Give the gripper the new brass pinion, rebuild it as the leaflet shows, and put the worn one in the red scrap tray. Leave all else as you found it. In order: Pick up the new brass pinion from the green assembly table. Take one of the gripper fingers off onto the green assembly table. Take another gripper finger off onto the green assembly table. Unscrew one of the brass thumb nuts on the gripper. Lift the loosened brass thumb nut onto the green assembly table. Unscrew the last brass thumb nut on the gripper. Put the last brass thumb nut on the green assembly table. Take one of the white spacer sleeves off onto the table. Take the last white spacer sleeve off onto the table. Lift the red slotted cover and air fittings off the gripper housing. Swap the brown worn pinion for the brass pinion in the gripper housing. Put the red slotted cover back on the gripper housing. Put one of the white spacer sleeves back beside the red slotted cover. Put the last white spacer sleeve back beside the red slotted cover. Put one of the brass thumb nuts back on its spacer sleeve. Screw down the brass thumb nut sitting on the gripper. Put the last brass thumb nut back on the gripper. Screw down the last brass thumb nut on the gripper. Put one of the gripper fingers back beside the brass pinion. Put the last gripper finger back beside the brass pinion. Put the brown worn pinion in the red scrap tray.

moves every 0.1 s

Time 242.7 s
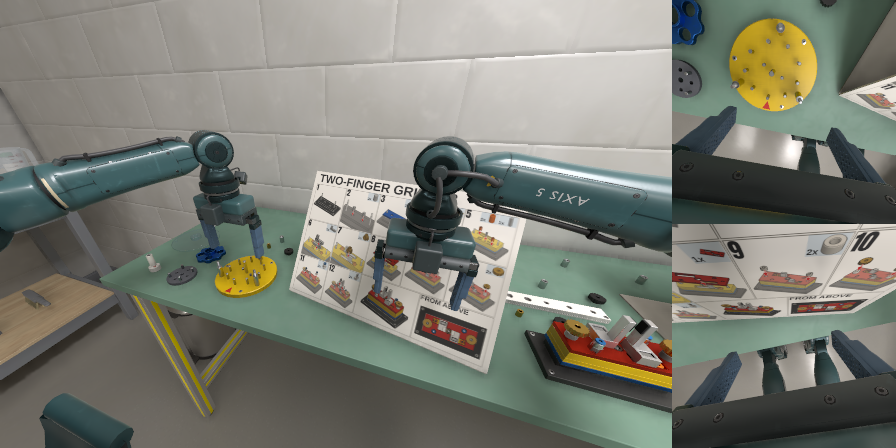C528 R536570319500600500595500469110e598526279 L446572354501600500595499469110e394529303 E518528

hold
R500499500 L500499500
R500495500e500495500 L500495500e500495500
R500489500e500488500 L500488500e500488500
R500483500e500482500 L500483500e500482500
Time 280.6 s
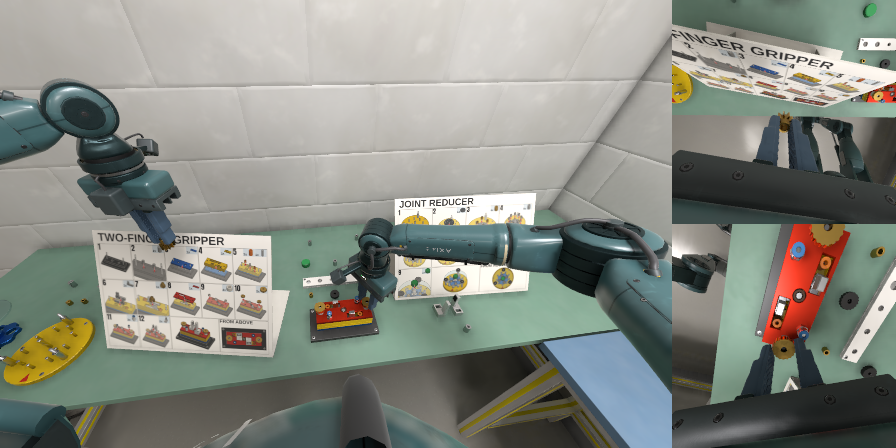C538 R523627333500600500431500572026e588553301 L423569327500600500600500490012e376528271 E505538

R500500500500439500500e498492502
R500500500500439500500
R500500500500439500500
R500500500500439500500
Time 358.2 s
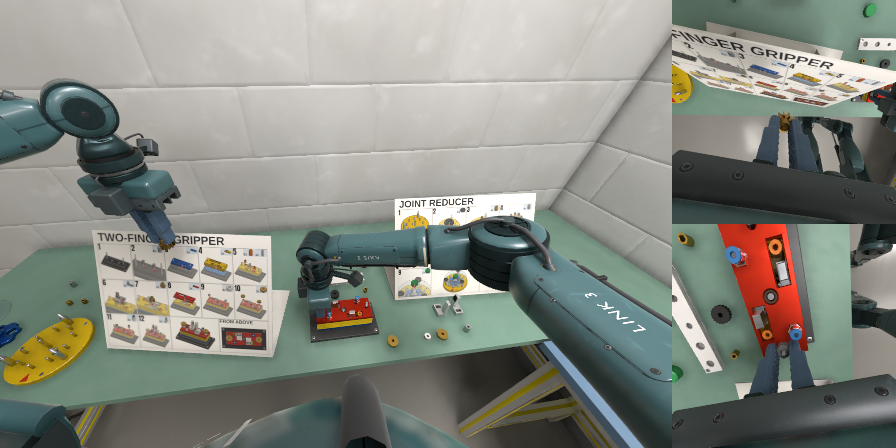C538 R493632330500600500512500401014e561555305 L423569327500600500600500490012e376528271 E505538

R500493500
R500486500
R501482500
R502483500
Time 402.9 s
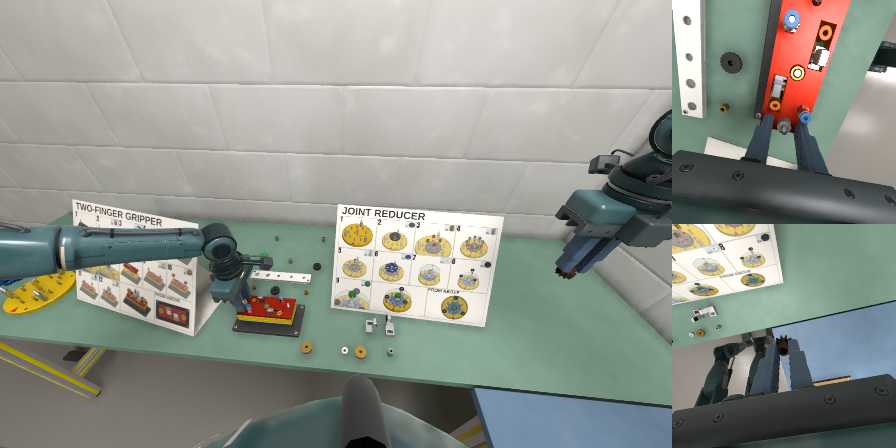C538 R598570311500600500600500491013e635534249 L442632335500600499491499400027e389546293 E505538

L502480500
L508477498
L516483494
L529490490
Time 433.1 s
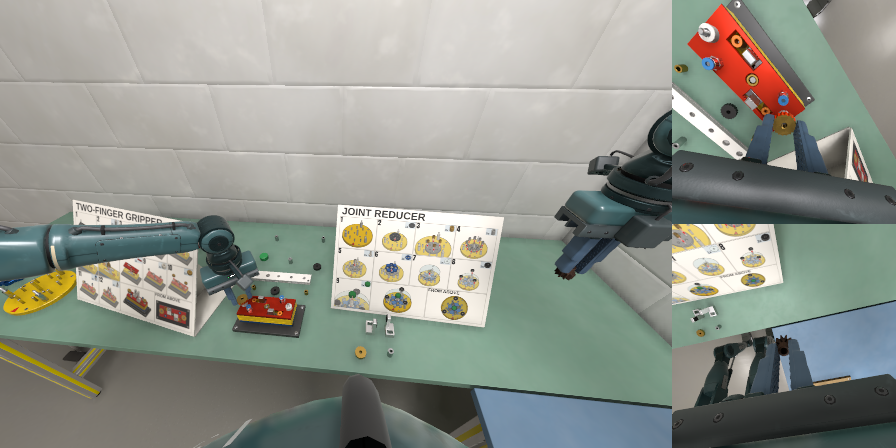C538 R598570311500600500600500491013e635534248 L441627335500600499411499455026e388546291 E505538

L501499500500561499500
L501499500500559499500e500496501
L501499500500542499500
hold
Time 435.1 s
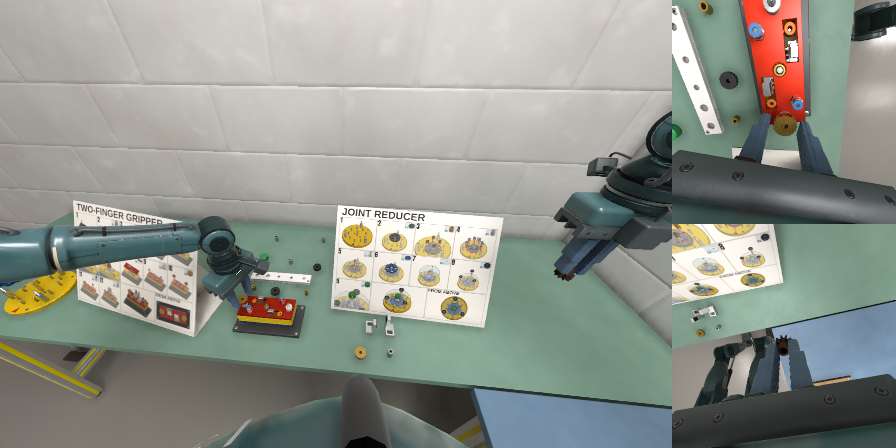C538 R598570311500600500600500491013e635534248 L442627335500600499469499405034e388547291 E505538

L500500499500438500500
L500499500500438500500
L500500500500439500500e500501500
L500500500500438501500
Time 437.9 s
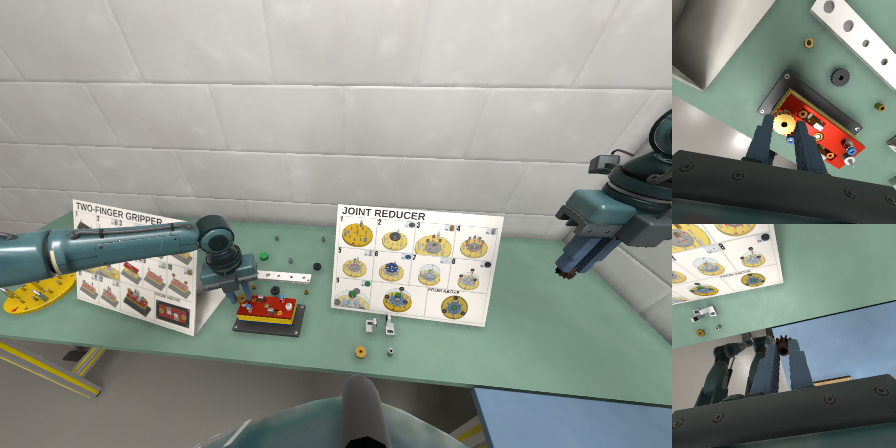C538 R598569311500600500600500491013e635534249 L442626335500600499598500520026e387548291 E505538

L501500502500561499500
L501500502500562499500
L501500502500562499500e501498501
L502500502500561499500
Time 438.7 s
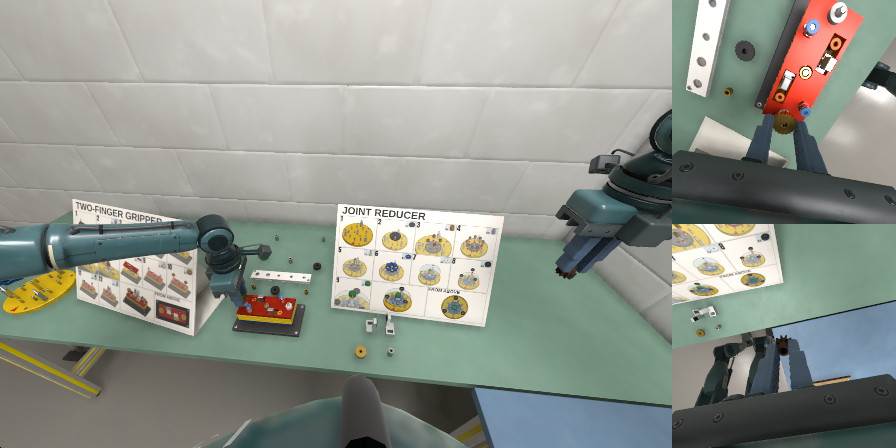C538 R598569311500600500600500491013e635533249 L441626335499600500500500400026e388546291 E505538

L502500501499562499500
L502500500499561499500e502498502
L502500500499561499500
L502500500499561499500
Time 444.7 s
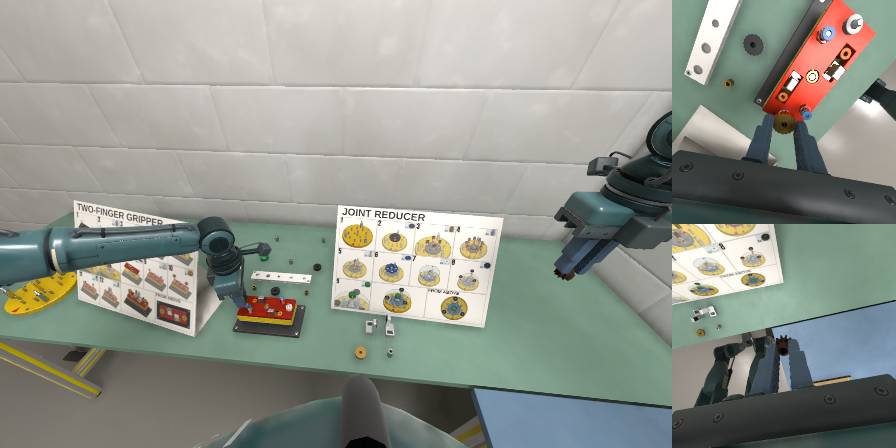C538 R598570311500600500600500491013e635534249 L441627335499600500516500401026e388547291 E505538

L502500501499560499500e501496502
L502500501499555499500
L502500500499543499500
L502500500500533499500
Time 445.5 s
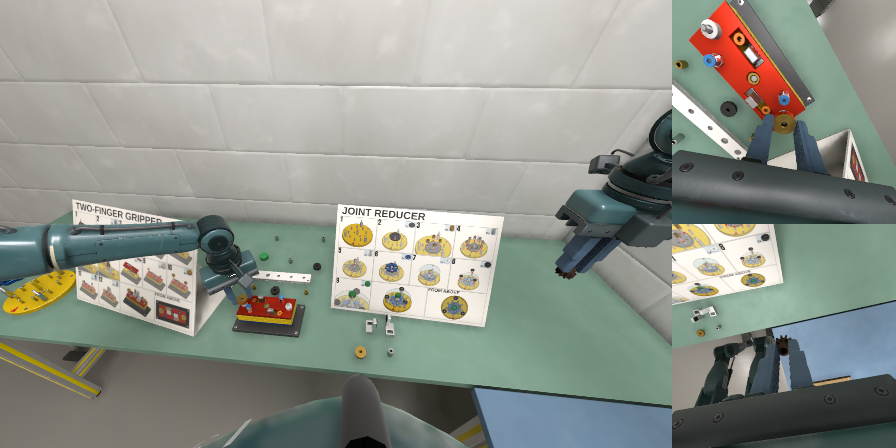C538 R598570311500600500600500491013e635534249 L441627335500600500415499447026e388546291 E505538

L502500500500519500500
L501500499500512500500
L501500499499510499500
L500500500500498500500
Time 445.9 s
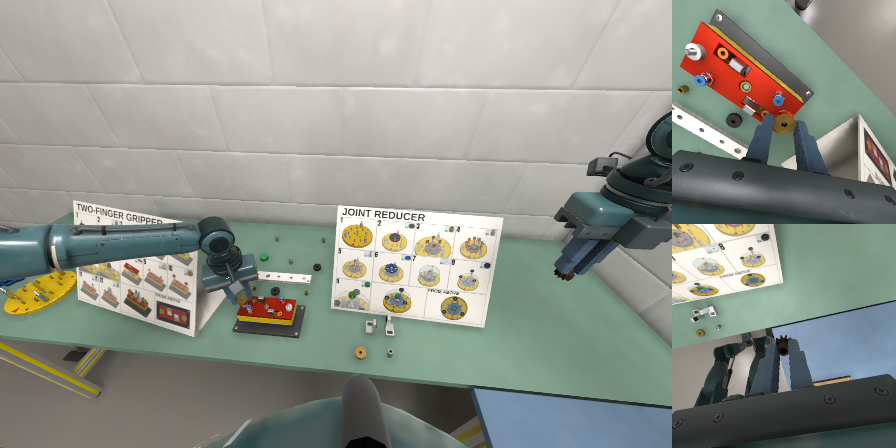C538 R598570311500600500600500491013e635534248 L441628335500600500406500466026e388546291 E505538

hold
hold
hold
hold
L500500500500498500511
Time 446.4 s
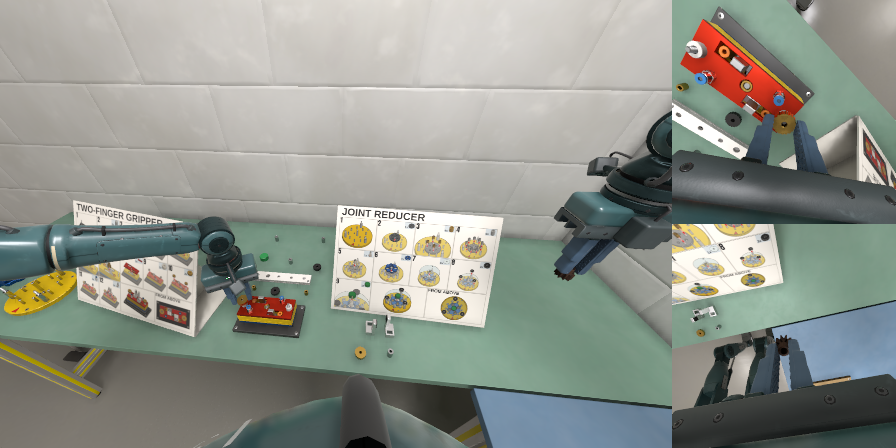C538 R598570311500600500600500491013e635534249 L441628335499600500408499462026e388546291 E505538

hold
hold
hold
hold
hold
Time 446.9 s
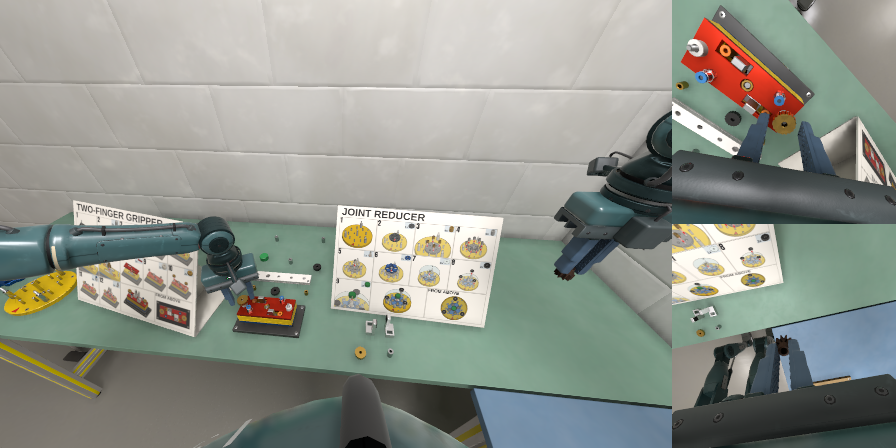C538 R598570311500600500600500491013e635534249 L441628335499600500408499460037e388546291 E505538

L500496500
L502493500
L510490497500497500500
L520491493500492500500
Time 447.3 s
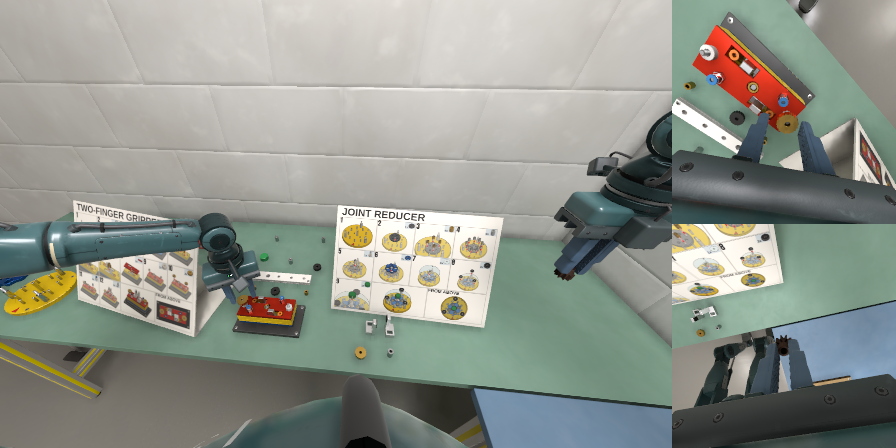C538 R598570311500600500600500491013e635534249 L444624334500600500410500457037e388545292 E505538

L534494489500486500500
L546497485500481500500e523502522
L554499482500479500500e529502526
L555500482500478500500e532504526
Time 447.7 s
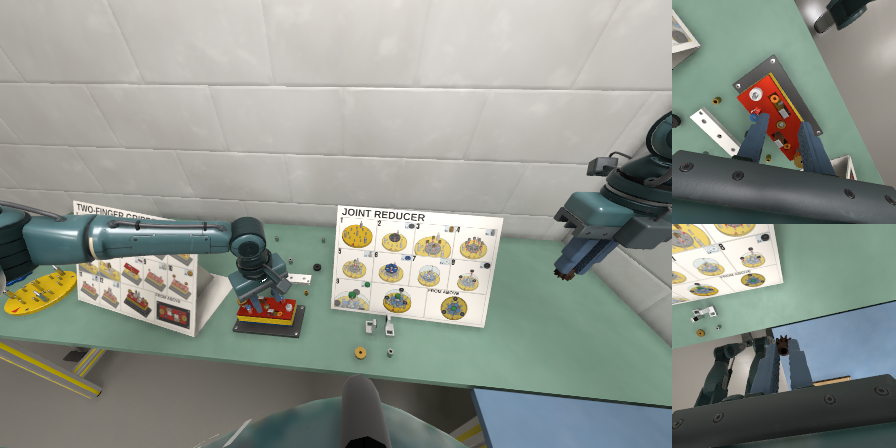C538 R598570311500600500600500491013e635534249 L463623328499600500424499435037e396546299 E505538

L556501481500477499500e538507526
L556500481500477499500e540507524
L556500481500477499500
L556500481500477500500
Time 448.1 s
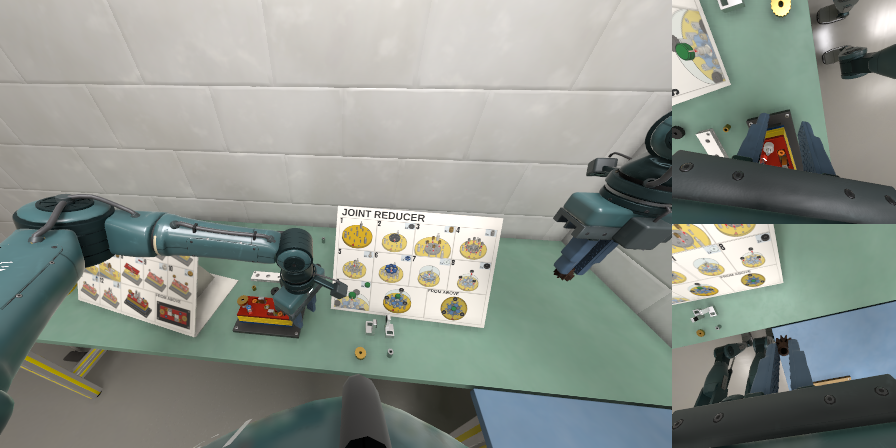C538 R598571311500600500600500491013e635534249 L484624321500600500446500416037e413549310 E505538

L556500482500477500500
L556500482500477499500e551510513
L555505482500477499500e551511509
L550512483500479499500e549513505
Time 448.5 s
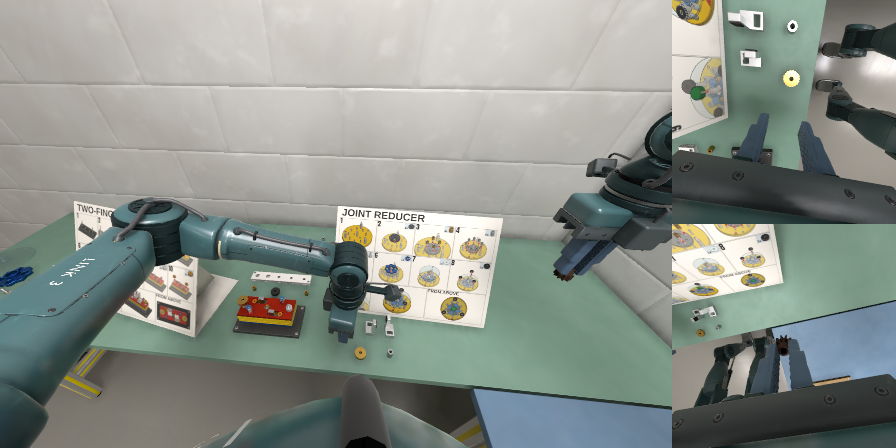C538 R598571311500600500600500491013e635534249 L507625314500600500477500403037e435554315 E505538

L535527487500485500500
L519539493500492500500
L507539497
L501528500
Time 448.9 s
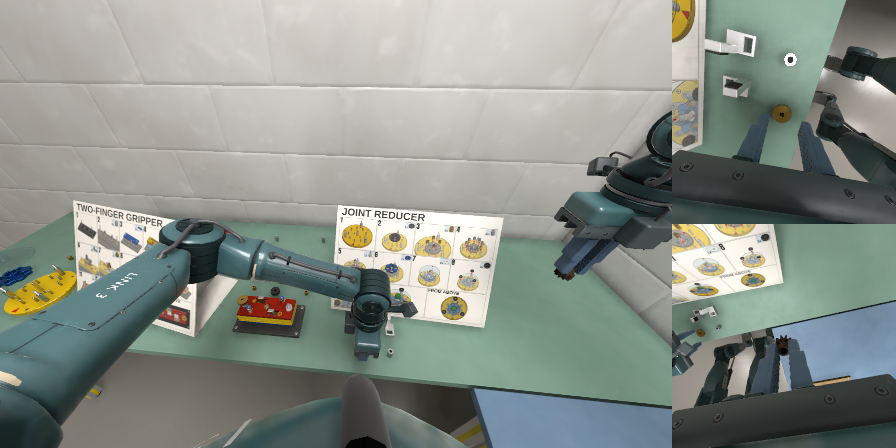C538 R598570311500600500600500491013e635534249 L517638310499600499491499400037e447562314 E505538

L500514501
L500505500
hold
hold
L498506501
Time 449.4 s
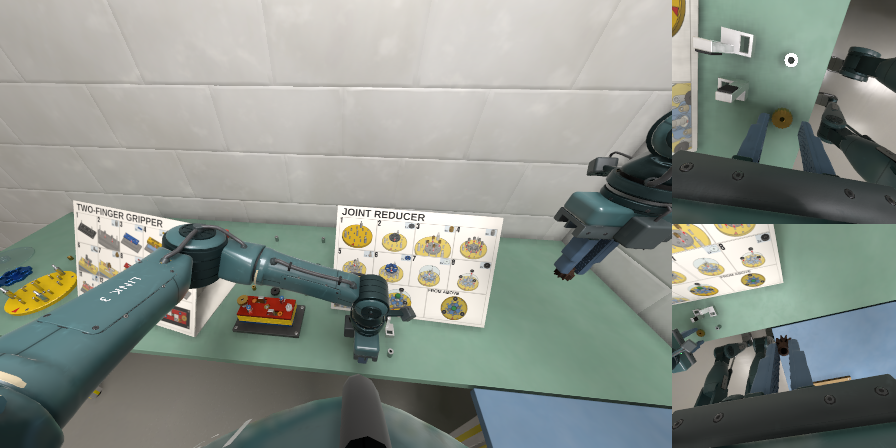C538 R598570311500600500600500491013e635534249 L517641310500600499491499400037e447564314 E505538

L498511502500500499500
L498513501
L499512500
hold
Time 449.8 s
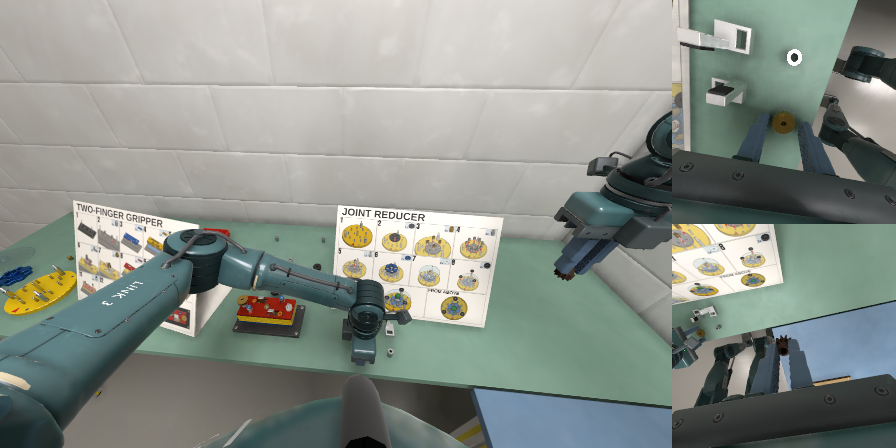C538 R598570311500600500600500491013e635534249 L517646310501600499491499400037e446567313 E505538

L500502500
hold
L500500500500500500463
hold
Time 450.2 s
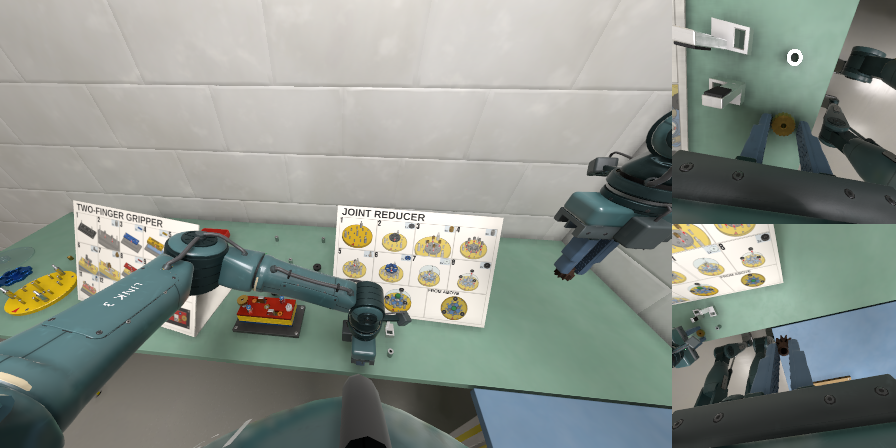C538 R598570311500600500600500491013e635534249 L517647310501600499491499400028e446567313 E505538

hold
hold
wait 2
L500489500
L500476500
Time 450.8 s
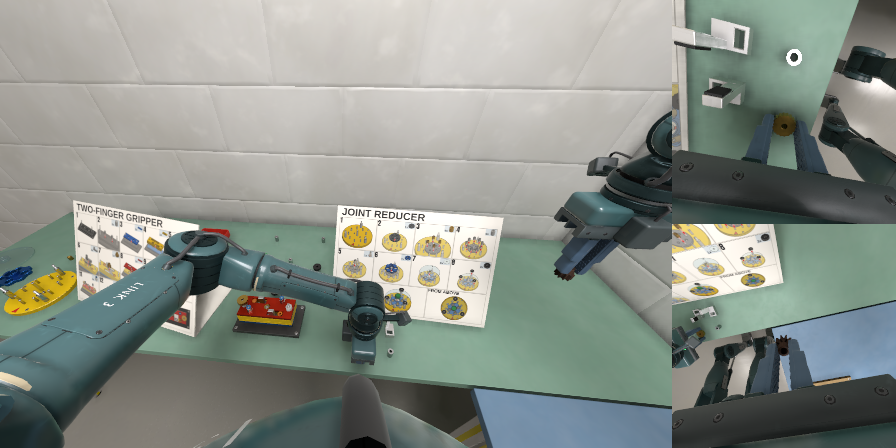C538 R598570311500600500600500491013e635534248 L517645310501600499491499400026e446567313 E505538

L500461501500499500500e496477507
L498453501500496501500e494471508
L491451504500484501500
L483458508500469500500
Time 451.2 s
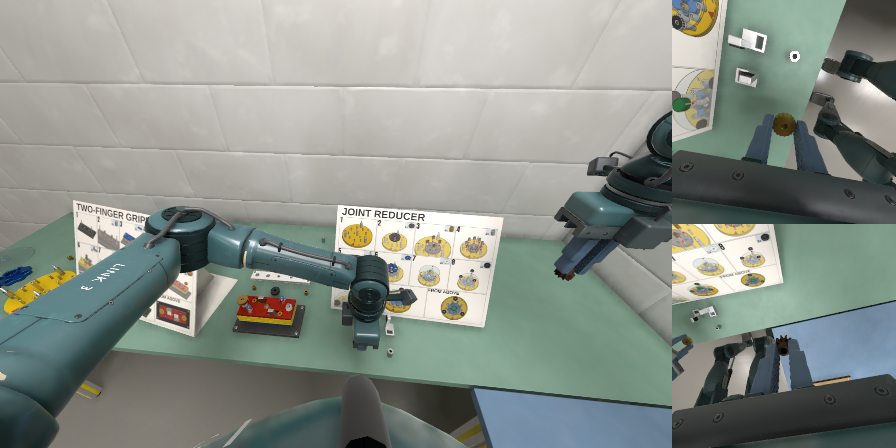C538 R598570311500600500600500491013e635534249 L516630311501600500495500400026e443556316 E505538

L475475512499455500500
L471491514499446500500
L469500515499442500500e470503494
L469501515500442501500e471502493
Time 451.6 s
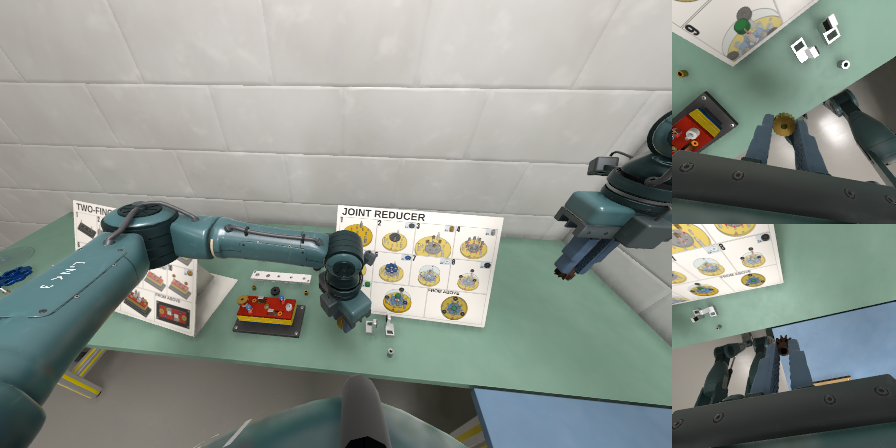C538 R598570311500600500600500491013e635534248 L504621317501600499567499426026e430555314 E505538

L469501515500442501500e471502492
L469501515500442500500e473502491
L469500516500441500500
L469500516500441500500
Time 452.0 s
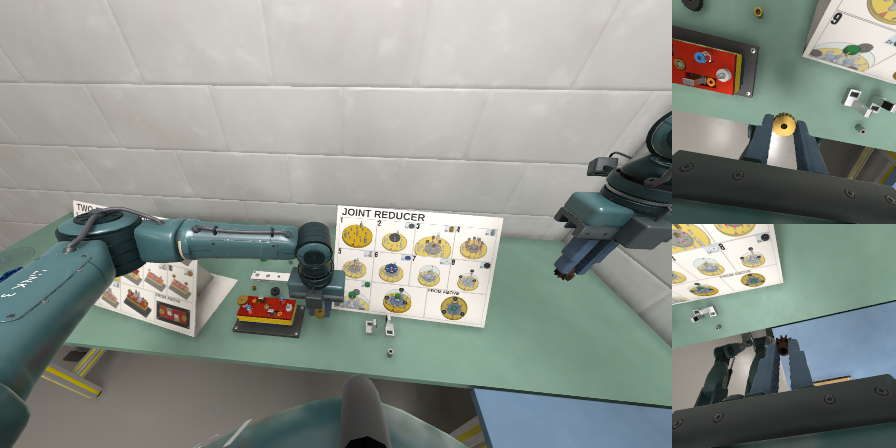C538 R598570311500600500600500491013e635534248 L491621323500600500600500501026e418556311 E505538

L469500515500441501500
L469500515500442501500
L470501514500445500500e478501488
L473502513501449500500e481500489
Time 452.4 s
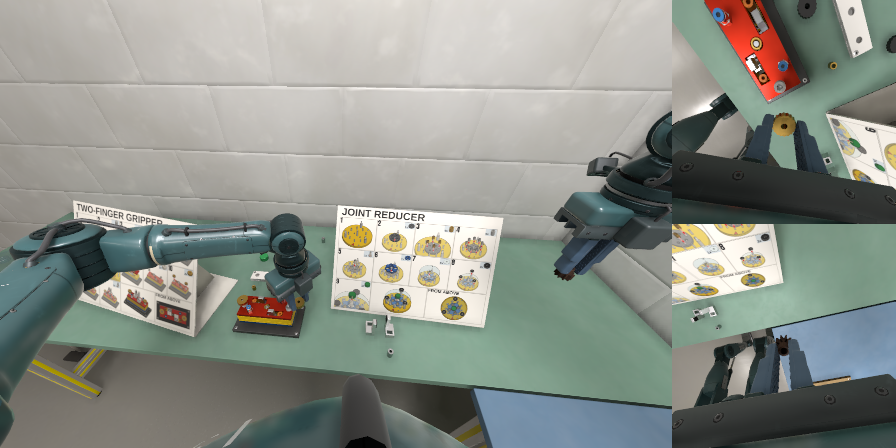C538 R598570311500600500600500491013e635534249 L478621329500600499566500575026e408558305 E505538

L480505510501461500500e487500492
L486508507500474500500e492503494
L493506503500487500500
L498502501
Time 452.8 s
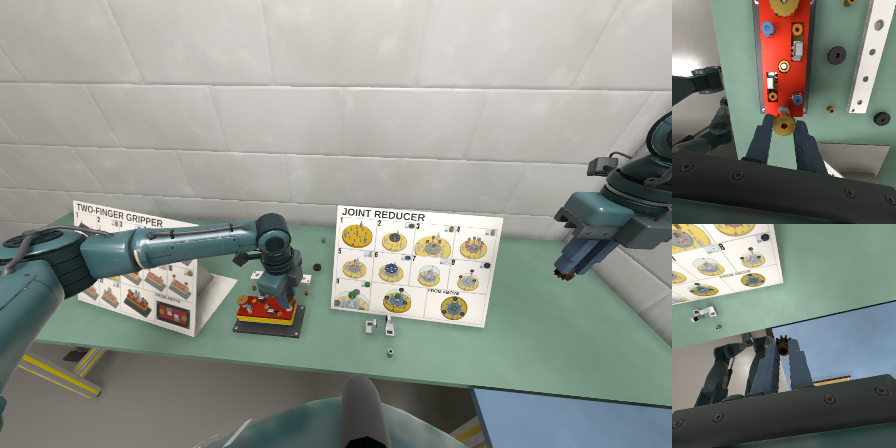C538 R598570311500600500600500491013e635534248 L471624332500600500530500595026e404559303 E505538

hold
L500500500500500500500
L500500500
L500502500
L500504500
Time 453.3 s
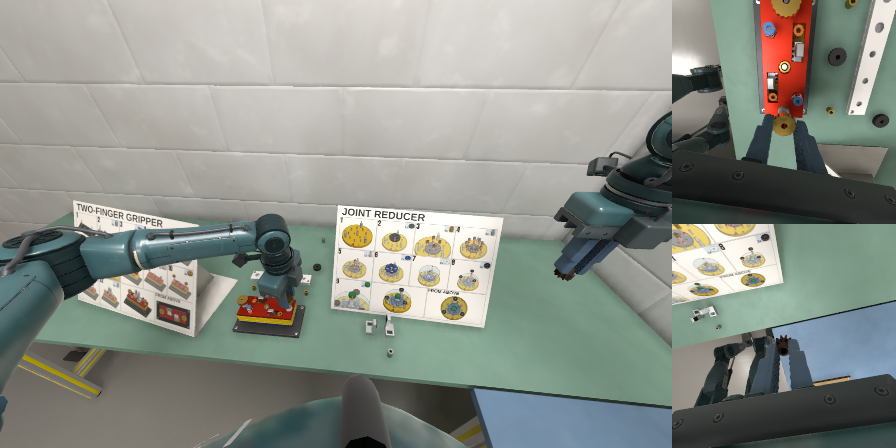C538 R598570311500600500600500491013e635534249 L471624332500600500529500596026e404559303 E505538

L500505500
L500505500
L500505499499500501500
L500504499
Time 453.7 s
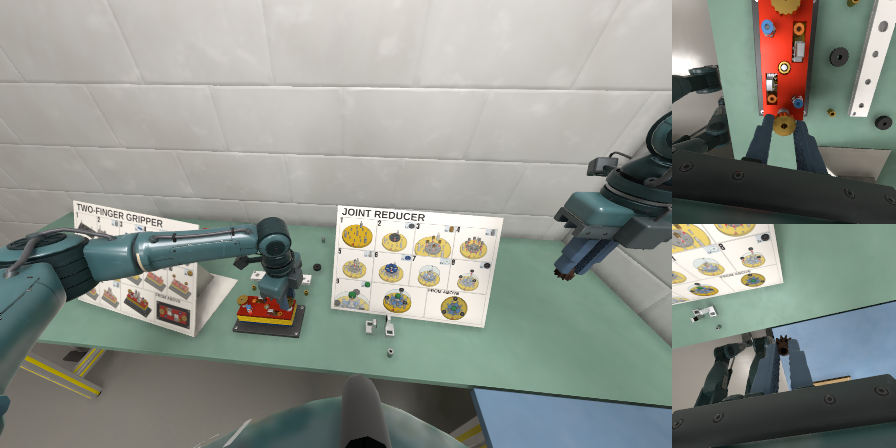C538 R598570311500600500600500491013e635534249 L471626332500600500529500596026e405560303 E505538

L500504500500500500500
L500504500
L500503500
hold
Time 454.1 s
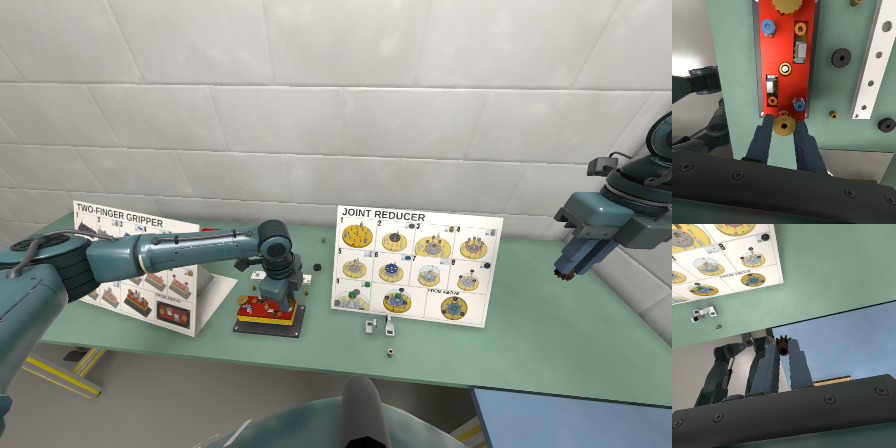C538 R598570311500600500600500491013e635534249 L471627332499600500529500596026e405560303 E505538

hold
L500501500500524500500
L500501500500549500500
L500501500500560499500e500493502
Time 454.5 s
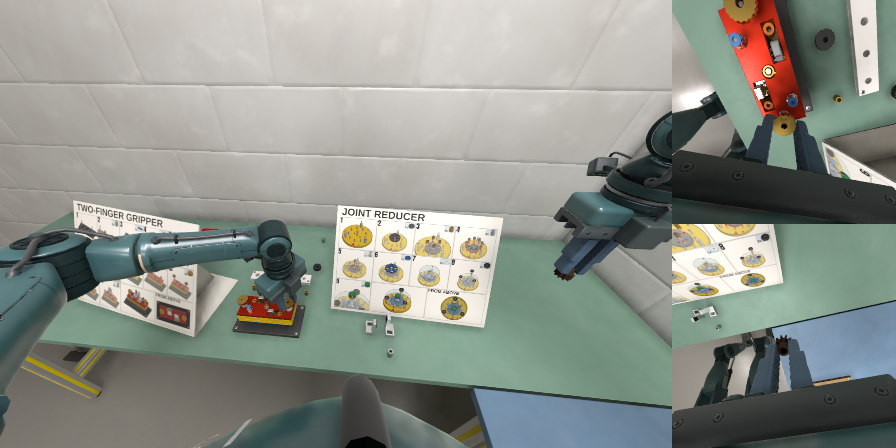C538 R598570311500600500600500491013e635534249 L471627332500600500567500574026e405560303 E505538

L500501500500561499500
L500501500500562500500
L500501500500562500500
L500501501500561499500e500492502
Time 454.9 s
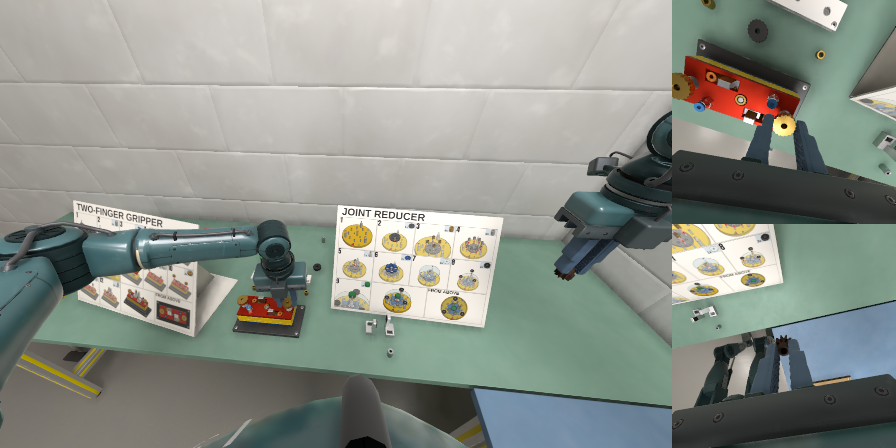C538 R598570311500600500600500491013e635534249 L471627332500600500600500495026e404557303 E505538

L500501501500561499500
L500501501500561499500
L500501501500560499500
L500501501500560499500e501492502
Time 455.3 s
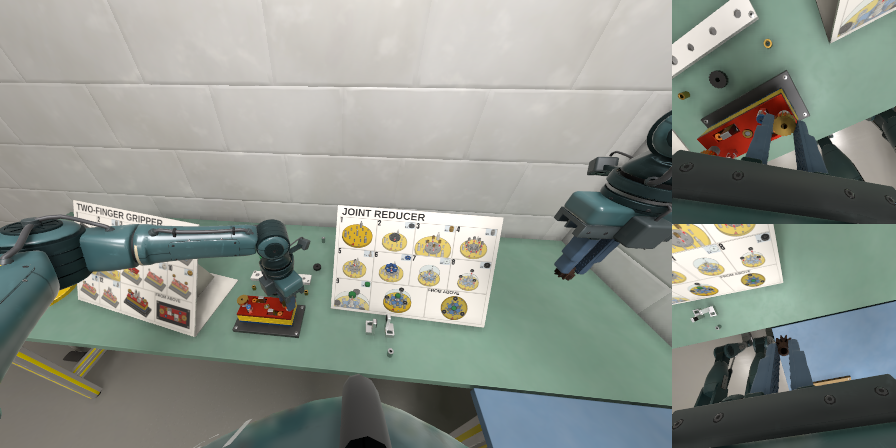C538 R598570311500600500600500491013e635534249 L471627332501600500560499420026e404555304 E505538

L500501501500561500500
L500501501500561500500
L500501501499561500500
L500501501499561500500
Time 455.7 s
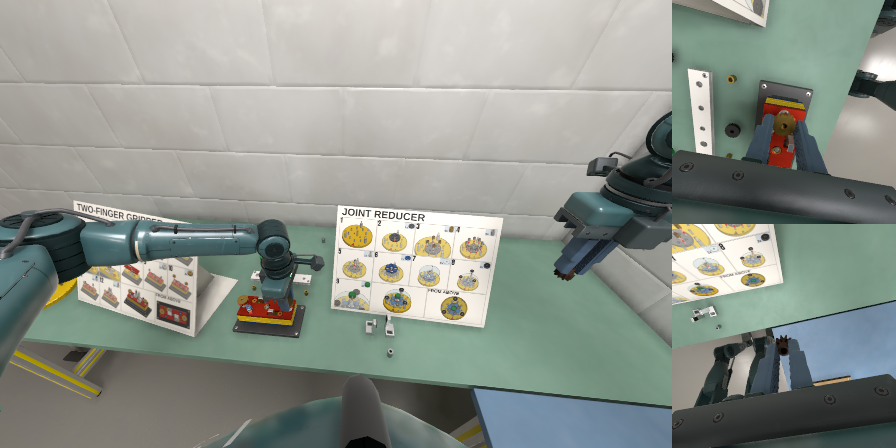C538 R598570311500600500600500491013e635534249 L471627332500600499476499403026e405552305 E505538

L500500501500561500500e502495502
L500500501500561500500
L500500501500561500500
L500500501500561500500e502495502
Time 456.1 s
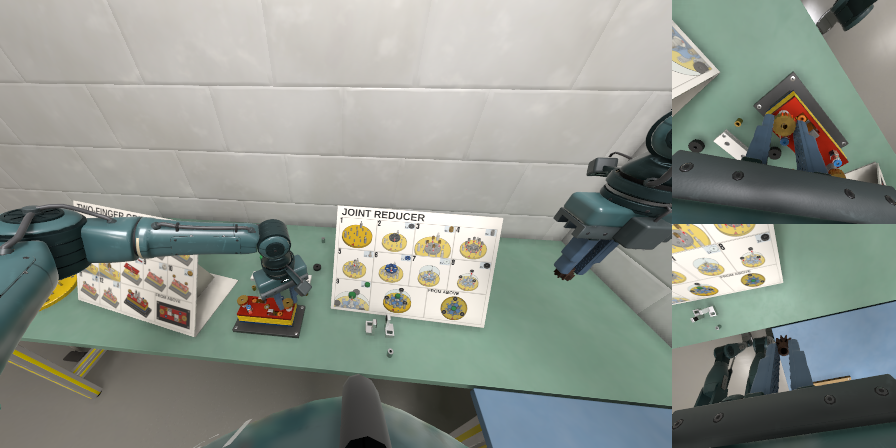C538 R598571311500600500600500491013e635534249 L471627332500600499410499457026e406551305 E505538

L500500501500561500500
L500500500500561500500
L500500500500561500500e502494502
L500500500499560500500
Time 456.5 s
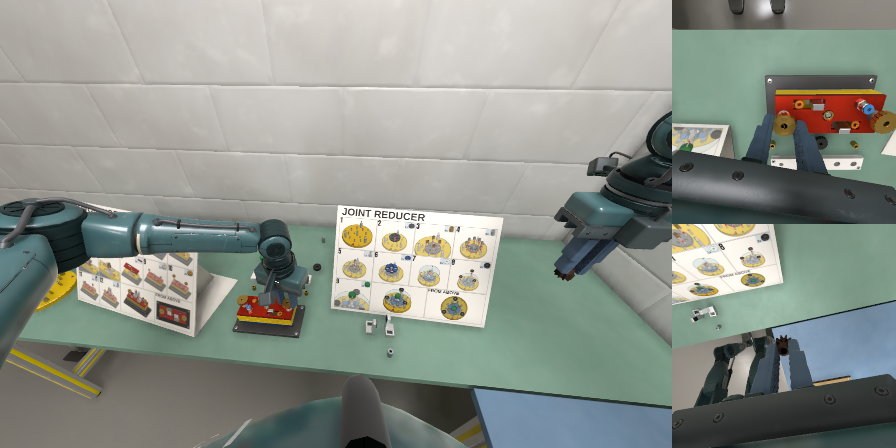C538 R598570311500600500600500491013e635534249 L471627332499600499409500542026e406548306 E505538

L499500500499557500500
L499500500500537500500
L499500501500514500500
hold
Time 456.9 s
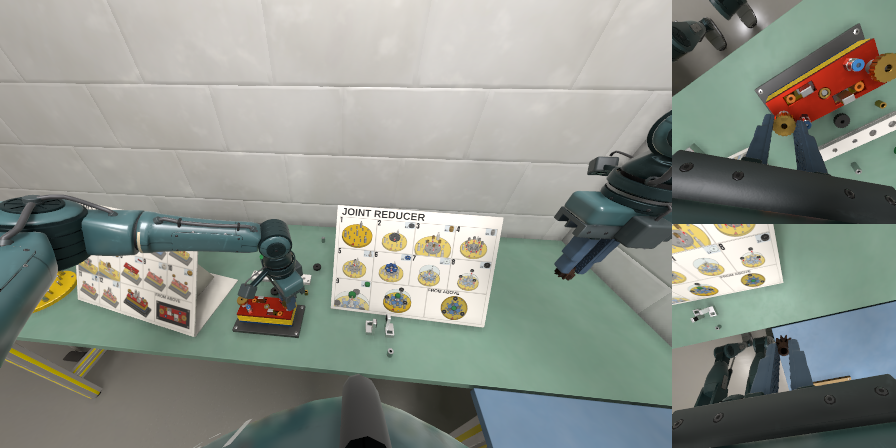C538 R598570311500600500600500491013e635534249 L471627332499600499435500576026e407548307 E505538

hold
L499500501500500500510
L499500501500500500508
hold
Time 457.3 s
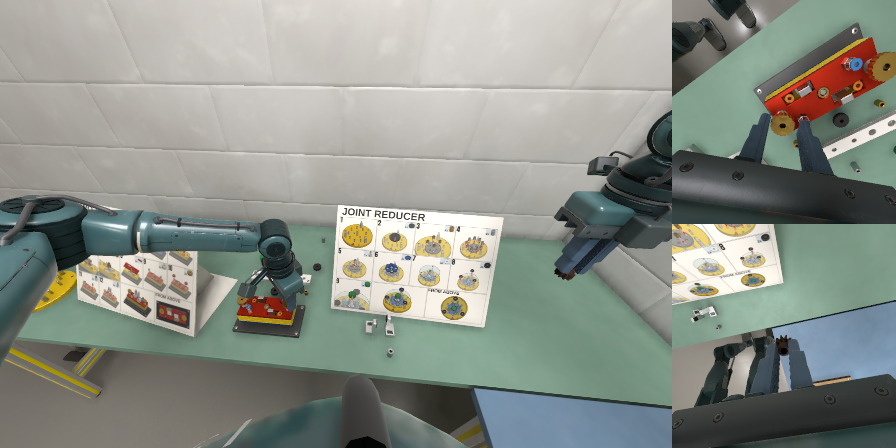C538 R598570311500600500600500491013e635534249 L471627333499600499436500577034e407548306 E505538

hold
L500500499500495500500
L500500499500475500500
L500500500500454500500e500500500
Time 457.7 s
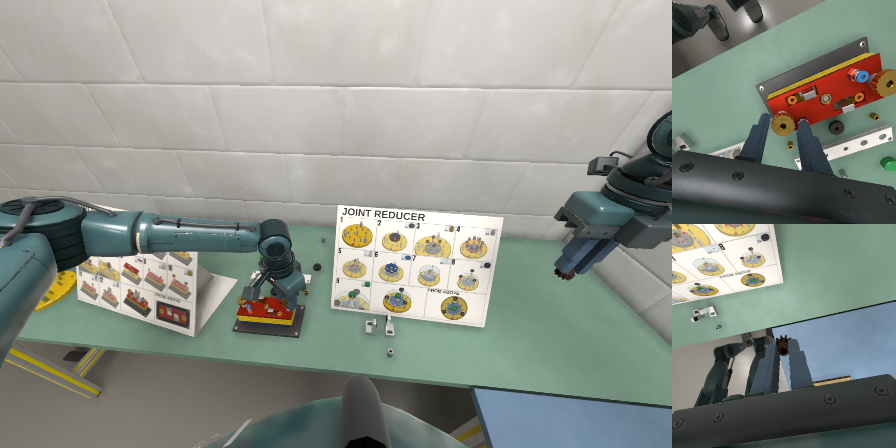C538 R598570311500600500600500491013e635534249 L471627332499600499419500559034e407548306 E505538

L500500500500443500500
L501500500501439500500
L500501499501439500500
L500500500500440500500e499503499
